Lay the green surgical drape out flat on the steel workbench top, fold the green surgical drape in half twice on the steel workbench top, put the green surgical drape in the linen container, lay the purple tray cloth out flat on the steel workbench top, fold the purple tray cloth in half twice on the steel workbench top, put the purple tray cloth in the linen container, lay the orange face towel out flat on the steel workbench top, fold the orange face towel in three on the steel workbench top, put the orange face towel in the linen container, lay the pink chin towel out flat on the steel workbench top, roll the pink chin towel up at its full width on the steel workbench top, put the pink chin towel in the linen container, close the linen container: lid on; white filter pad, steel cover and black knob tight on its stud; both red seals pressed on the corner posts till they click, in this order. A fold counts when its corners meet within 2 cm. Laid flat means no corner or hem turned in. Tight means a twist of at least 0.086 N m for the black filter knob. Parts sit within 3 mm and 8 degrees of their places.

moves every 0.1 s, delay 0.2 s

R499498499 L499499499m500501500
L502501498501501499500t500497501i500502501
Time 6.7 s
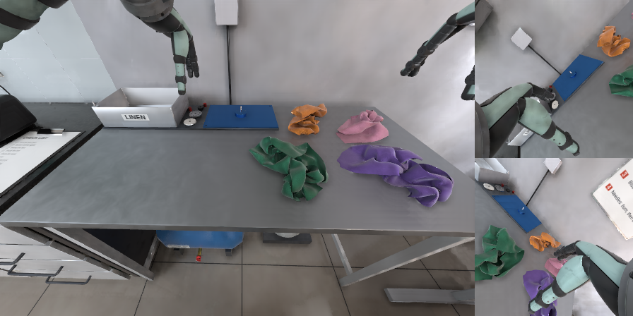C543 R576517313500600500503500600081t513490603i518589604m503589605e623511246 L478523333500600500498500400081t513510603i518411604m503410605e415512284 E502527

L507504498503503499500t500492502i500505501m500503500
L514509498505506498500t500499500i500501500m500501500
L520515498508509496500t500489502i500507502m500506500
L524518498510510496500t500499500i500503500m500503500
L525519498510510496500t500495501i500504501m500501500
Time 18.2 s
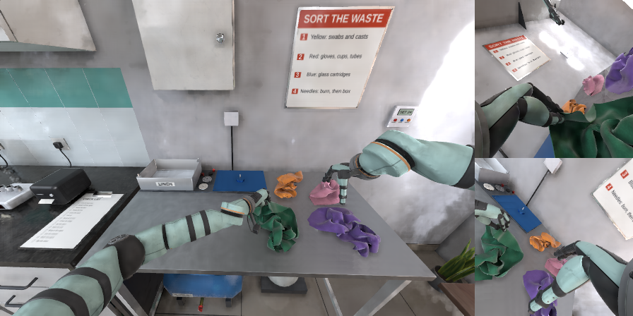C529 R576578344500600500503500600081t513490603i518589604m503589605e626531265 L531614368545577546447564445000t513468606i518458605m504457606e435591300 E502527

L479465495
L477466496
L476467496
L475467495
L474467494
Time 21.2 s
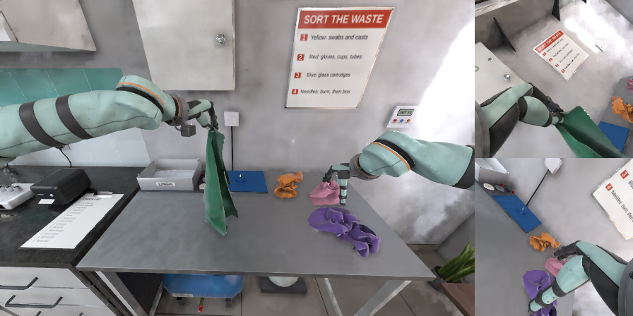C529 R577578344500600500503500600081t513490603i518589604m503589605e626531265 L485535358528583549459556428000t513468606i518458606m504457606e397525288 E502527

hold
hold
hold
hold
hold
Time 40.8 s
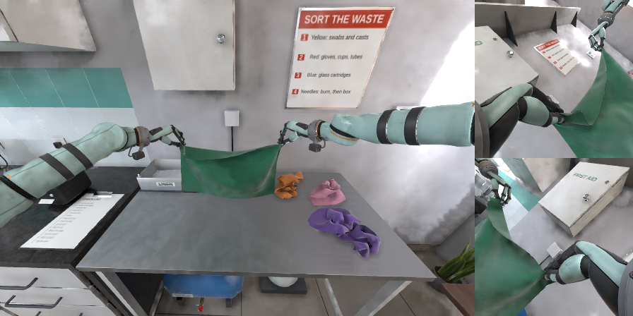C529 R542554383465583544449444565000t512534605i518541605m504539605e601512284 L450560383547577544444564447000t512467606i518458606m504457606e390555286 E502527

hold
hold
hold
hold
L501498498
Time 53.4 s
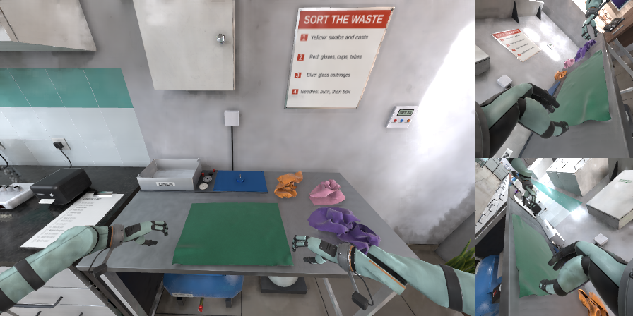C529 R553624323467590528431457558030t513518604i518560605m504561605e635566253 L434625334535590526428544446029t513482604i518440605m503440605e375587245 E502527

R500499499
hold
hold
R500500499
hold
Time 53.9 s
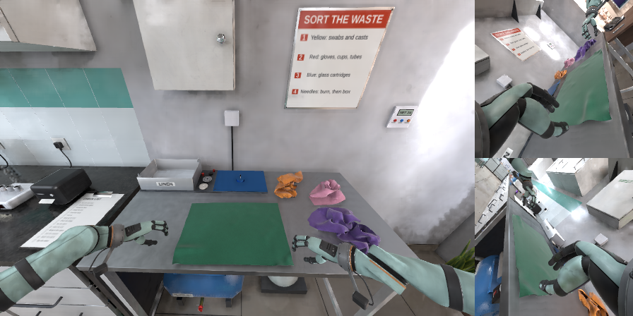C529 R553624323467590528431457558030t512518604i518560605m504561605e635566253 L434625334534590526428543445030t513482604i518439605m503439605e375586245 E502527

hold
hold
R500498499499500501500
R498497500497501504500
R495494503494504508500
R492491507490507514500
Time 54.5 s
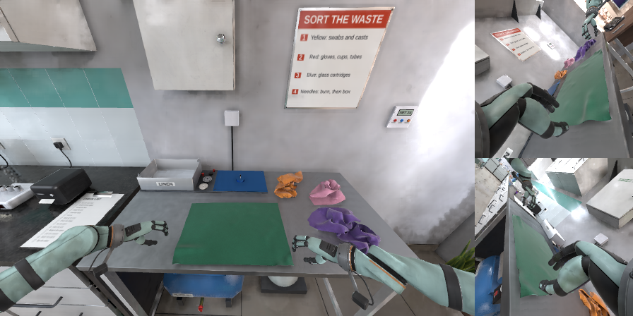C529 R552624323465590526433456560030t512518604i518560605m504561605e634566254 L434625334534590526428543445030t513482604i518439605m503439605e375587245 E502527

R488487511486510520500
R486482515481512527500
R485476519477514533500
R485470525474516539500
R488465531471517545500
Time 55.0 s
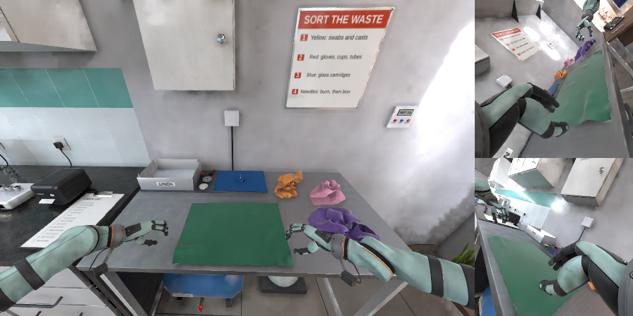C529 R545616330432573510467458584030t513518604i518560605m504561605e632570258 L434625334534590526428543445030t513482604i518439605m503439605e375587245 E502527

R493460538468518551500
R500456544465518557500e487520515
R509455549464517562500e485518517
R520459554463517567500e483520518
R530467557463516572500e481520518
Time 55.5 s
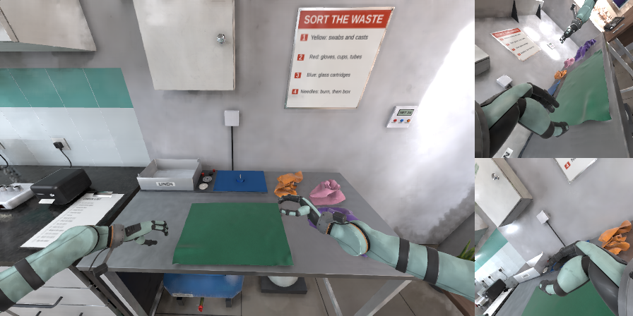C529 R540596349401499513513508599030t513518604i518560605m504561605e627577265 L434625334534590526428543445030t513482604i518439605m503439605e375586245 E502527

R539479557464516576500e478519519
R544493554465516580500e477516520
R544509548467516581500e476515520
R541524541470517582500e475512520
R532536532472519581500e474508520
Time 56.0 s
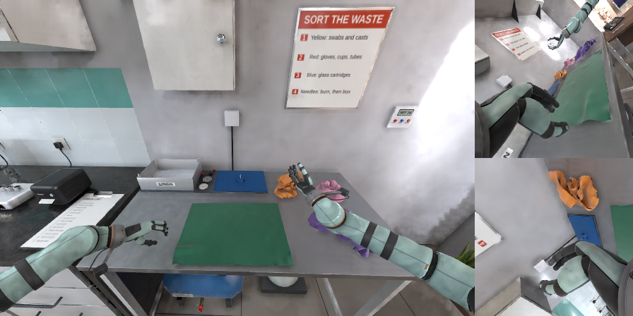C529 R563583383494430571462567564030t513518604i518560605m504561605e614587277 L434625334534590526428543445030t513482604i518439605m503439605e375586245 E502527

R520544523474520578500e474505520
R507547515476521575500e475501521
R496545508478523570500e476497520
R486539502480524564500e477494519
R478532498481524558500e478492518
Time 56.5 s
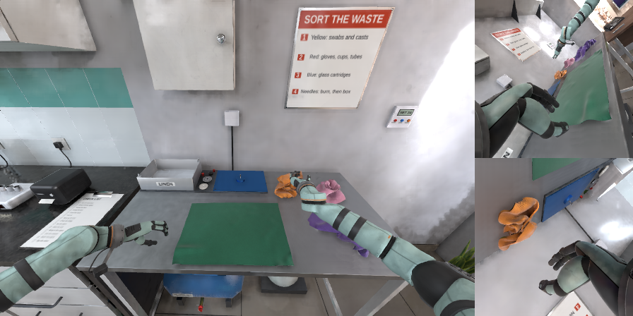C529 R575605396567515573426509566030t513518604i518560605m504561605e603590285 L434625334534590526428543445030t513482604i518439605m503439605e375586245 E502527

R474525495482524551500e480491517
R473518493484523544500e482490515
R473512492485521538500e484491512
R474507492486519532500e485492510
R478505492488516525500e488493509
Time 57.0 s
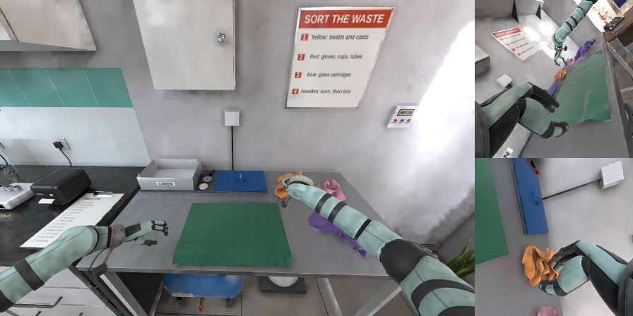C529 R562624393535589528472481594030t513518604i518560605m504561605e593587294 L434625334534590526428543445030t513482604i518439605m503439605e375586245 E502527

R482502493491513519500e490494507
R488500495493509513500e492496504
R493499496496505508500e495497503
hold
R500498499500500501500
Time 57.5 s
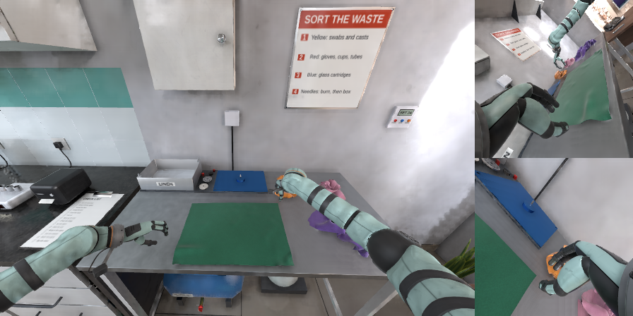C529 R551627389501600505503495600030t513518604i518560605m504561605e587583298 L435625334534590526428543445030t513482604i518439605m503439605e375586245 E502527

R501498499
hold
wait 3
R502498499
hold
hold
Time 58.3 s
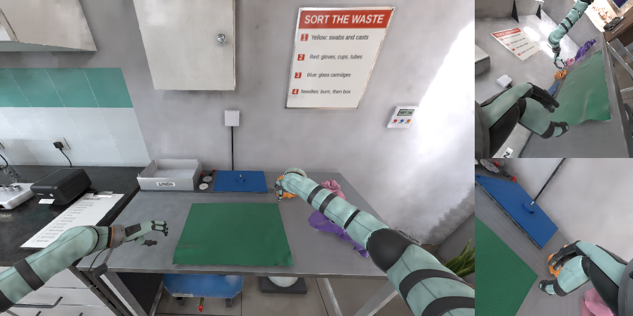C529 R551627389500600505503495600030t513518604i518560605m504561605e587583298 L435625334534590526428543445030t513482604i518439605m503439605e375586245 E502527

L503498504499498500500
L505498510498494501500
R501500499 L508498517496490503500
L511498524495487504500
R501501499 L512498527495485504500
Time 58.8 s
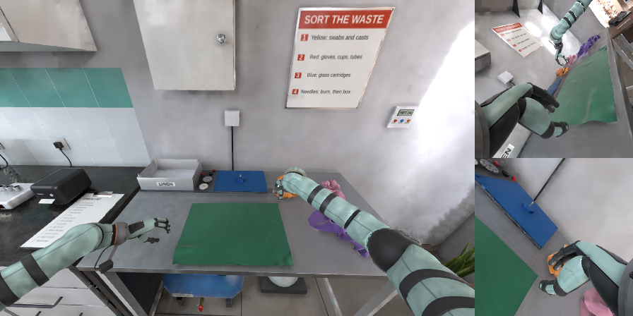C529 R551627390500600505503495600030t513518604i518560605m504561605e587583298 L436625338531591526432541440030t513482604i518439605m503439605e375585247 E502527

R501502499 L511497528495485503500
R501502499 L510497528495485503500
R500502499 L510498529495484504500
R500503499 L510497530495484505500
R500504499 L510498530495484504500
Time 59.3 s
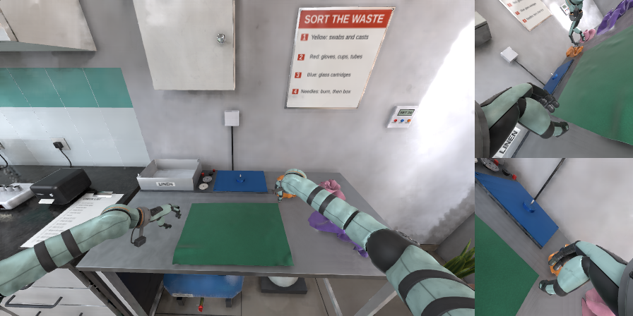C529 R551629390500600505503495600030t513518604i518560605m504561605e586584298 L441625355517596522451528417030t513482604i518439605m503439605e381584266 E502527

R500505499 L509499530495484504500
R500506498i500501500 L509499531494484504500
R500506498 L508501531494485504500
R500507499t500499500i500502500m500501500 L508506531494485504500t500502500i500499500m500498500
R500510499499501500500i500501500 L507518531493485503500
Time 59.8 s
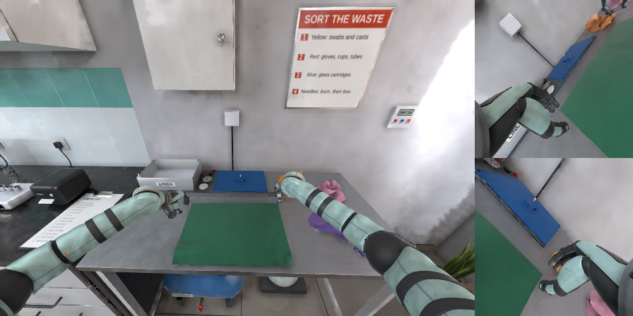C529 R551632390500600505503495600030t513518604i518561605m504561605e585585297 L445626370507599515473516405030t513482604i518439605m503439605e393588279 E502527

R500512499498501500500t500498500i500501500m500502500 L506528531493486502500i500498500
R500510499m500501500 L505527524494489502500
R500507498 L504520515496493501500
L502510506
L501502499500499501500
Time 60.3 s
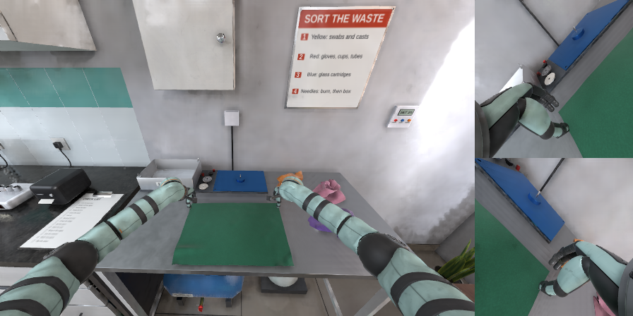C529 R551639389500600503503497600034t512516604i518562605m503562605e582586297 L448637385501600503496503400033t513484604i518437605m503437605e413589293 E502527

L500499497
hold
R500499499
hold
R500499499 L500500499
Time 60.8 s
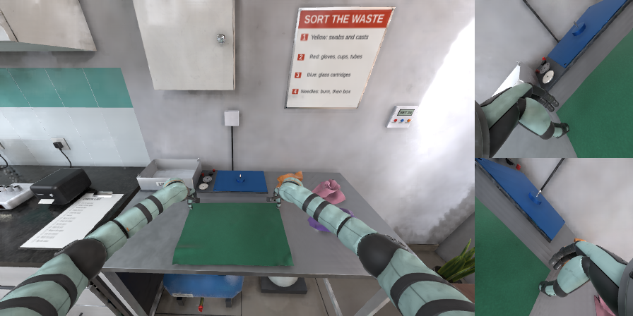C529 R551639390500600503503497600034t512516604i518562605m503562605e582587297 L448639387500600502498502400034t513484604i518437605m503437605e416590295 E502527

R500501499 L500502499
R500504498 L500504498
R500506498 L500506498
R500507498 L500506498
R500505498 L500505499
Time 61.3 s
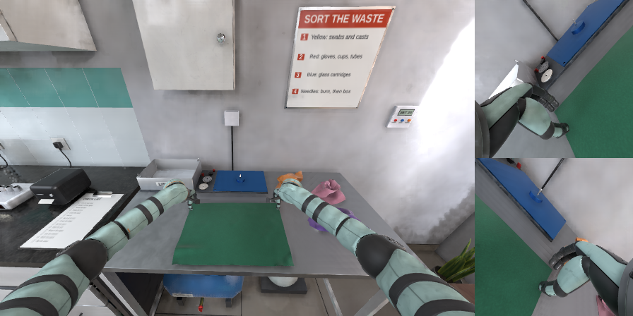C529 R551642390500600503503497600034t512516604i518562605m503562605e581588297 L448642387500600502498502400034t513484604i518437605m503437605e417591295 E502527

R500503498 L500502499
hold
hold
hold
hold
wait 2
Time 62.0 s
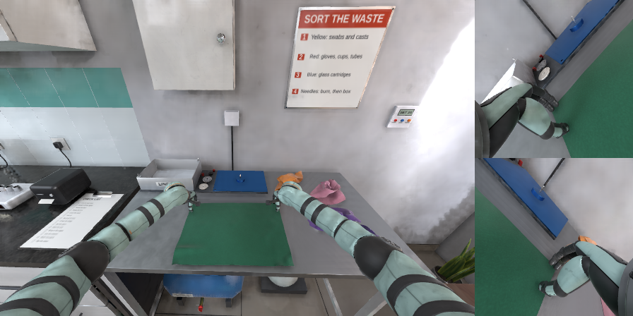C529 R550644389500600503503497600034t512516604i518562605m503562605e580588297 L448644387500600502498502400034t513484604i518437605m503437605e418591295 E502527

hold
L500499498
R500499498 L500500498
R500500498 L500501499
R500501499 L501501499
R500502499 L501502499
L500501499
Rt501503500i500498500m500499500 Lt501497500i500502500m500501500
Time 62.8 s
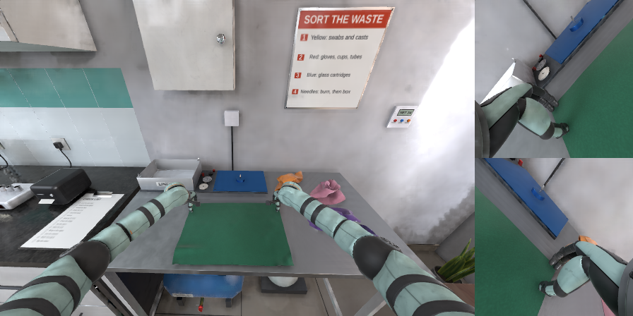C529 R550644390500600503503497600034t512516604i518562605m503562605e580589298 L448644387500600502498502400034t512484604i518437605m503437605e418591295 E502527

R500502498t501511498i500493499m500497499 L500502498t501489498i500507499m500504499
Rt502520495i499487497m500493498 Lt502479495i500513497m500507498
R500501498t503528490i499482494m500490497 L500501498t503472491i499518495m500510497
R500500498t503523492i499485495m500491498 L500500498t502477491i499515495m500510497
R500499497i500489497m500492499 L500500497t501487495i499510497m500508499
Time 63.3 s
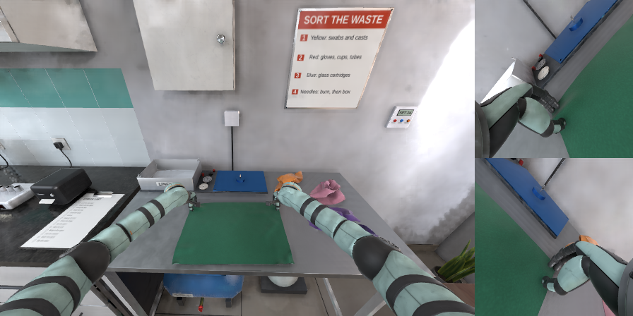C529 R550645390500600503503497600014t513529602i517553604m503558604e580589298 L448645387500600502498502400014t514470602i518446604m503442604e418592295 E502527

R500499496i500490497 L500499496t501488495i500510497m500506499
R500500496t501511496m500495499 L500500496t501489496m500504500
R500501496t501512495i499488496m500494499 L500501496t501487494i500512496m500504499
R500501497t501511496 Lt501488495i500512496m500504499
R500501497t501514494i499485495m500494498 L500501498t501486493i499514495m501506498
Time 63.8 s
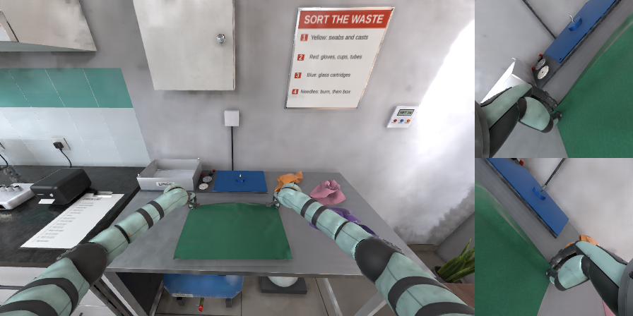C529 R550645389500600503503497600000t514538600i518549603m503550603e581589297 L448645386500600503498503400000t514462600i517450603m503451603e417592295 E502527

Rm501494498 L500502497t501485493i499515495
R500502497t502516492i500484494m501493497 Lt501484492i499516494
R500502497i501483493 L500502497m500506498
R500501497t502517492m500493497 L500502497t502483492
R500502497i499483493m500492497 L500501497i501516494m500506498
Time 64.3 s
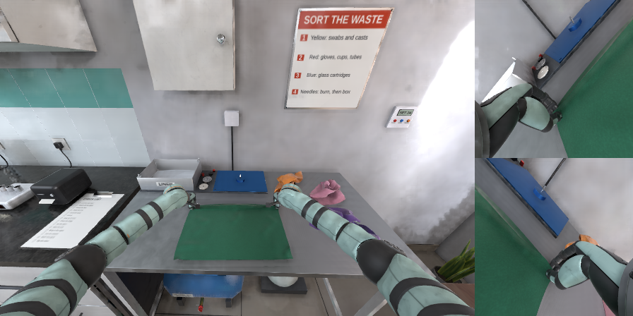C529 R550645388500600504503496600000t514538601i518549604m504549604e582590297 L448645385500600503498503400000t513463601i515451604m504452603e416593294 E502527

R500502497 L500502497i502517493
Rt503517491 L500502498t503482491m500507497
R501501499t504517491i496485493m500491496
Ri497484493 L501501499
Lt502482491i494513495m500508497
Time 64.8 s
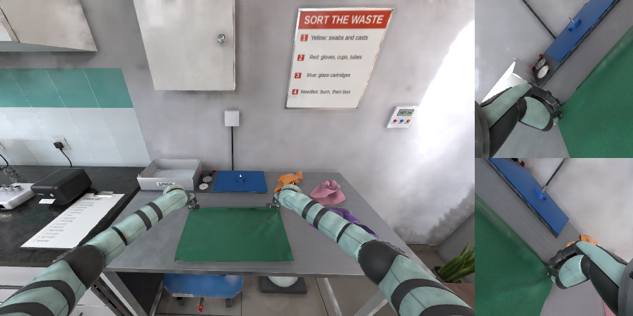C529 R550645387500600503503497600000t510540600i518547604m503549604e583590296 L448645384500600503498503400000t514462601i523454604m503452604e416593294 E502527

Ri498483492m502490496
Rt505518491i494487494 L500501499
L500502499500500500500t502481490i494514493m501508496
Ri496486493 Lt503480490
Ri500484492m500489495 L499502499
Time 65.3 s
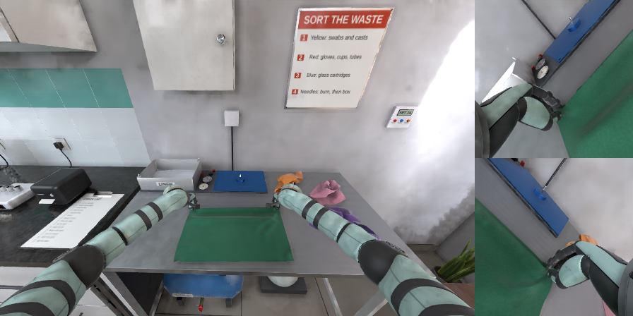C529 R550645387500600503503497600000t510540601i519546604m504550605e582590296 L448645384500600503498503400000t514462601i522454604m503453604e416593294 E502527

Lm501509497
Li494515493
R502499498 L499499499m501509496
R502495498 L499495498m501509496
R502488496 L499487497t502480489
R502480493 L499479494
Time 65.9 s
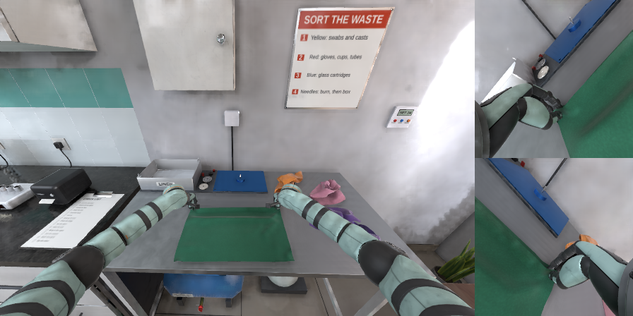C529 R550644387500600503503497600000t507539601i515546604m503550605e583590296 L448644384500600503498503400000t514461602i523454605m503453605e416593293 E502527

R501477490501500500500 L499476491501500500500t502479489
R502477488502500500500 L499476489503500500500i494516492m501510495
R501478485504500500500 L499477486505500500500
R501478482506500500500 L499478484506500500500i495518492
R502480480507499500500 L499480482507500500500i499520491
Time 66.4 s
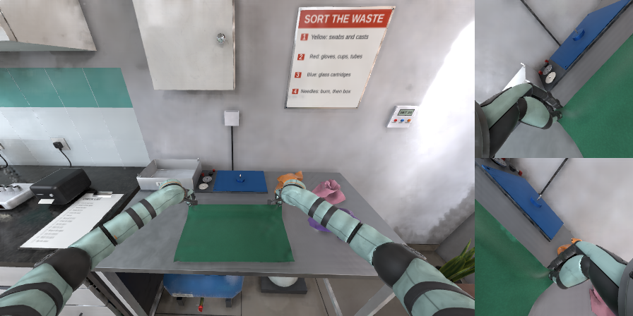C529 R550633381500600507504493600000t507539601i515546604m503550605e591590293 L448633379500600507498507400000t512461602i517452605m504454605e408591290 E502527

R502483478507499500500 L499483480507500500500
R502488477508500500500 L499489478508500500500t504478488
R501494477509500500500 L499495477509500500500
R500498475509500500500e515509482 L499498476509500500500
R501499474509500500500 L499499475509500499500
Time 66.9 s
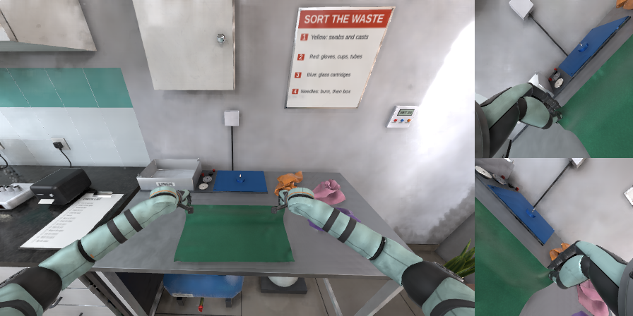C529 R550626371500598522503478597000t507539601i515546604m503550605e601594284 L448626369500598522498522403000t513462602i519453605m505454605e399595280 E502527

R501499473509500500500 L499499474509500499500
R500499472509500499500 L499499473509500500500e488510476
R500499473509500499500 L500500474510500500500e490509477
R501500476510500500500 L500501475510500500500
R501503478510500500500 L500502477509500500500
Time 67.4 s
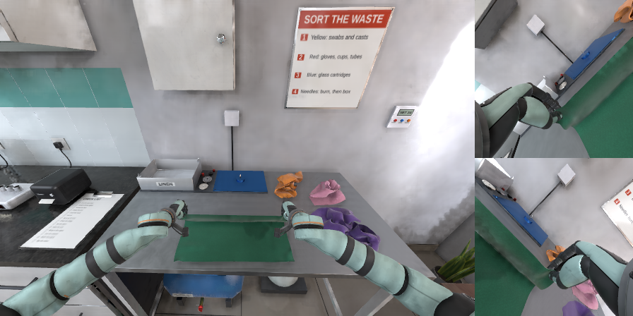C529 R550626358501593537503463593000t507539601i515546604m503550606e607599275 L448626357501593537498537407000t514462602i519453605m505454605e394599270 E502527

R501506479509500500500i501484492 L500505478509500500500
R501510480509500500500 L500510479509500500500
R502514480509500500500e504510479 L501514479509500500500
R503517481509501499500t507519490i498484492m501489495e503509479 L502517479509500500500
R503519483509501499500 L502519480509500500500
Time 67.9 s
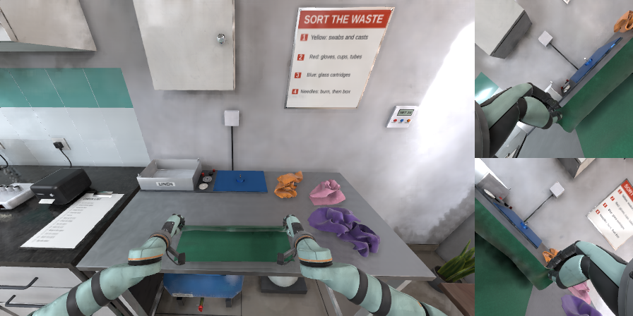C529 R550630346500584554503446584000t510539601i519545604m503549605e611607260 L448630345501584554499554416000t514462602i519453605m504454605e391608253 E502527

R502517486507500500500 L501518484507500500500
R502514490505499500500 L501513489505500500500
R502508494503500500500 L500507494503500500500
L500502497
hold
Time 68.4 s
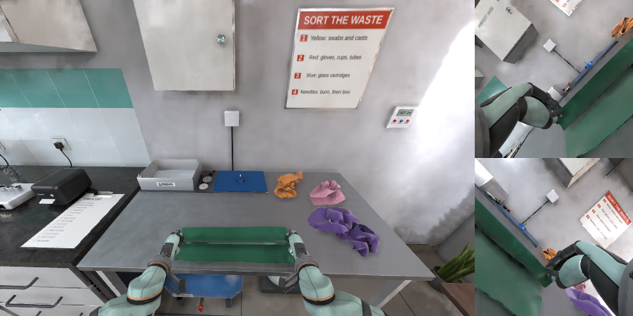C529 R551638341501577564503436577000t510539601i519545604m504549605e611611252 L449638338501577563499563423000t514462602i519453605m504454605e394614243 E502527

hold
hold
R500500497 L499500497
R500502495 L499503496
R500504494 L500505494
R500506493 L501506493e500501496
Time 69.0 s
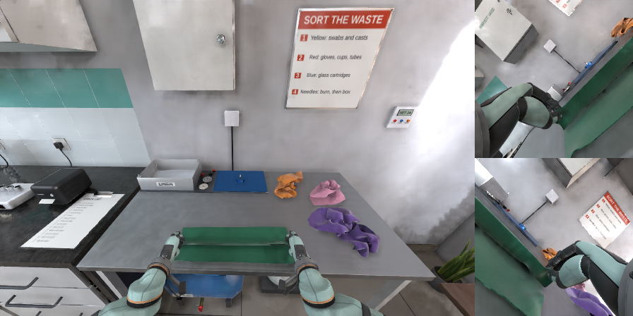C529 R551639340501577564503436577000t510539601i519545604m504549605e611612252 L449639338501577563499563423000t514462602i519453605m504454605e394614242 E502527

R500506493 L500505493e499500496
R500504494 L500504495e500501496
R500501496 L500502497e500501498
R500499498
hold
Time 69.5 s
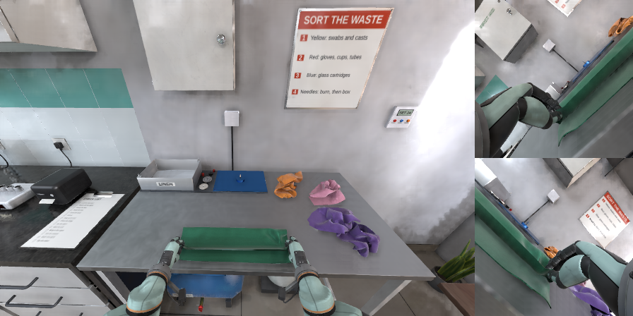C529 R551642337501577564503436577000t510539601i519545604m504549605e610613249 L449642335501577563499563423000t514462602i519453605m504454605e395615239 E502527

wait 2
Rt505516493i497487494m500490496 Lt502481490i498516492m499508496
Rt504505499i498495498m500495498 L500498499t501493497i498509496m499503498
R500497499t504491503i500504501m500501500 L500497498t500508501i500498499m499495500
R501496498m500500499 Lt501507502i502500500m501498500
Rt506486503i502508501m500505499 L500497498t500513502i501494500m501492500
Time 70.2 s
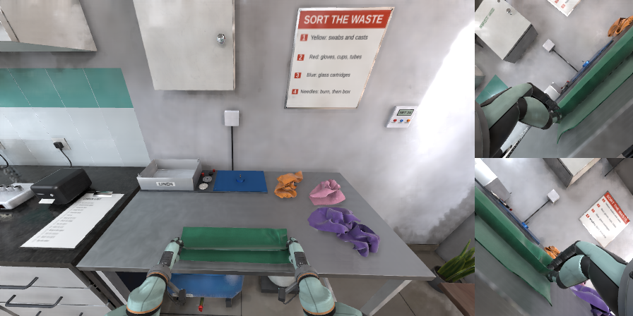C529 R551642337501577564503436577000t507538602i516546605m504549606e610613249 L449642335501577563499563423000t512463603i516452605m503454605e394614239 E502527

R500497498t502490501 L500497498m500494501
Rt500494500i500504500 Lt500506500
Lt500502500i500498500
Rt499500500
hold
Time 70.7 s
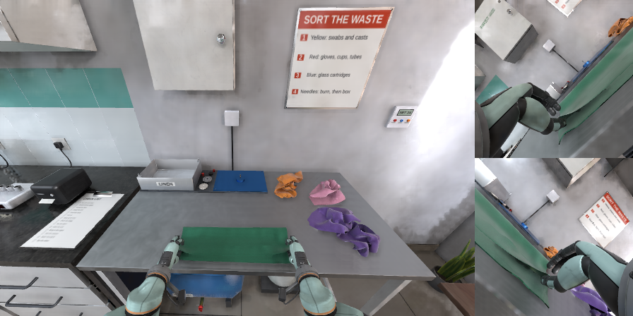C529 R551641336501577564503436577016t514525604i518554606m504553605e611613249 L449642334501577563499563423016t512475604i518447605m503447605e394614239 E502527

hold
R500499497 L500498496
R500500493 L500499493
R500500488 L500499489
R500500483 L500499484
R499500482e504499490 L500500482
